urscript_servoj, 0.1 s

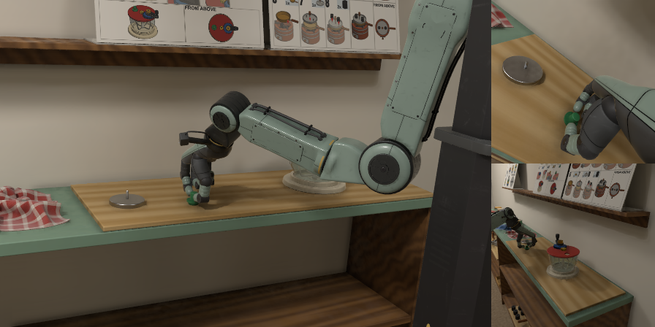R joints -39 3 101 -23 -76 39, 516 272 842, 0 0 -100, 100 0 0, 15, tips 22 32 128, 23 80 130, 8 53 90, -13 48 80. Torso joints 711. Camera -775 794 1303, 86 -43 -25, -43 -90 7
servoj([-0.6782, 0.0610, 1.7687, -0.3982, -1.3189, 0.6759])
rq_move(222)
set_thumb([0.022, 0.032, 0.128])
set_index([0.023, 0.080, 0.130])
set_middle([0.008, 0.053, 0.090])
set_ring([-0.013, 0.048, 0.080])
set_torso([0.711])

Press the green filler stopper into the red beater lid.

servoj([-0.6786, 0.0603, 1.7697, -0.3984, -1.3188, 0.6768])
rq_move(236)
set_thumb([0.022, 0.037, 0.128])
set_index([0.023, 0.076, 0.130])
